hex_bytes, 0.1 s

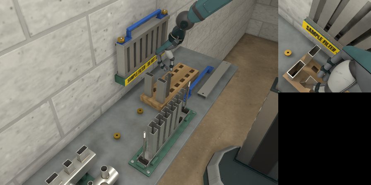R 128 651 884, 19 94 -27, -79 31 52, 12, tips 16 23 124, 21 50 123, 5 50 122. Base. Camera 844, 0 67 74, 100 0 0

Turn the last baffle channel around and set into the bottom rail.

81D81A845800800800E0B800800800800800800800800800800800800
